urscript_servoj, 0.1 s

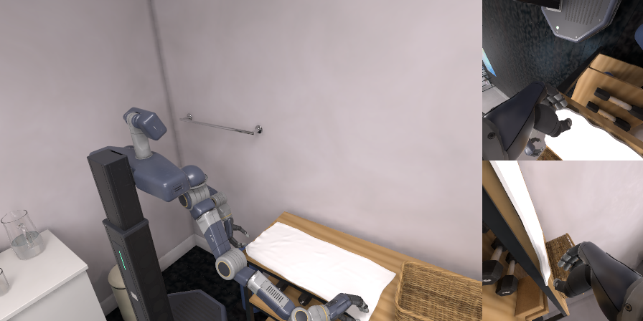R joints 99 46 -16 24 109 -57 -147, 221 -835 33, 40 -72 -57, 82 1 58, 26, tips 15 26 124, 21 67 125, 4 68 125, -12 68 122, -28 70 109. L joints -11 59 -92 82 63 -49 -115, 307 -254 35, 46 -71 -54, 77 0 64, 26, tips 15 -26 124, 21 -67 125, 4 -67 126, -13 -67 122, -28 -70 109. Torso joints 505. Camera -544 -1021 999, 68 60 -42, 63 -78 -8
servoj([1.7295, 0.7996, -0.2838, 0.4273, 1.8949, -0.9959, -2.5629]) # right
rq_move(185) # right
set_thumb([0.015, 0.026, 0.124]) # right
set_index([0.021, 0.067, 0.125]) # right
set_middle([0.004, 0.068, 0.125]) # right
set_ring([-0.012, 0.068, 0.122]) # right
set_little([-0.028, 0.070, 0.109]) # right
servoj([-0.1934, 1.0290, -1.6122, 1.4274, 1.0958, -0.8504, -2.0104]) # left
rq_move(185) # left
set_thumb([0.015, -0.026, 0.124]) # left
set_index([0.021, -0.067, 0.125]) # left
set_middle([0.004, -0.067, 0.126]) # left
set_ring([-0.013, -0.067, 0.122]) # left
set_little([-0.028, -0.070, 0.109]) # left
set_torso([0.505])

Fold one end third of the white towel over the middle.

servoj([1.7682, 0.7666, -0.3138, 0.4962, 1.8848, -1.0002, -2.5247]) # right
rq_move(186) # right
set_ring([-0.013, 0.068, 0.122]) # right
set_little([-0.028, 0.069, 0.109]) # right
servoj([-0.1248, 1.0174, -1.6387, 1.4985, 1.0736, -0.8640, -1.9993]) # left
rq_move(186) # left
